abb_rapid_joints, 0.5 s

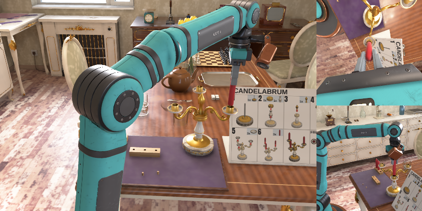R joints 64 6 78 0 96 56, 349 -582 343, 0 0 -100, 86 -50 0, 19. Camera -440 -2 730, 83 -31 -46, -35 -94 0
MoveAbsJ [63.8,5.9,78.0,0.2,96.0,56.4], vmax, fine, tool0;
g_MoveTo 19.3;

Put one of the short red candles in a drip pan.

MoveAbsJ [63.8,5.8,79.7,0.2,94.5,56.4], vmax, fine, tool0;
g_MoveTo 0.0;
